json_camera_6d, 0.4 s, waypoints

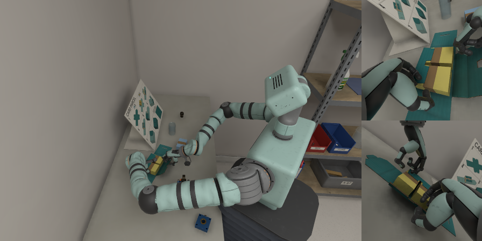R -71 240 1180, -30 78 55, -90 -43 11, 5, tips 14 26 91, 15 52 91, 5 36 62. L -178 263 1148, 31 74 60, 40 47 -79, 15, tips 14 -20 90, 14 -59 91, 6 -37 63. Base. Camera 958, 3 -78 -62
{"right": {"position": [-0.071, 0.240, 1.180], "rotation": [-0.320, 0.462, -0.827, -0.898, -0.426, 0.110], "gripper": 0.005, "thumb": [0.014, 0.026, 0.091], "index": [0.015, 0.052, 0.091], "middle": [0.005, 0.036, 0.062]}, "left": {"position": [-0.178, 0.263, 1.148], "rotation": [0.863, -0.484, 0.144, 0.396, 0.473, -0.787], "gripper": 0.015, "thumb": [0.014, -0.020, 0.090], "index": [0.014, -0.059, 0.091], "middle": [0.006, -0.037, 0.063]}, "base": [0.000, 0.000, 0.000]}

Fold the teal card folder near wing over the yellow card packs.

{"right": {"position": [-0.093, 0.224, 1.179], "rotation": [-0.284, 0.369, -0.885, -0.904, -0.410, 0.119], "gripper": 0.004, "thumb": [0.014, 0.028, 0.091], "index": [0.015, 0.052, 0.092], "middle": [0.005, 0.037, 0.063]}, "left": {"position": [-0.177, 0.267, 1.151], "rotation": [0.862, -0.485, 0.147, 0.395, 0.461, -0.794], "gripper": 0.019, "thumb": [0.014, -0.020, 0.090], "index": [0.013, -0.064, 0.095], "middle": [0.006, -0.037, 0.063]}, "base": [0.000, 0.000, 0.000]}
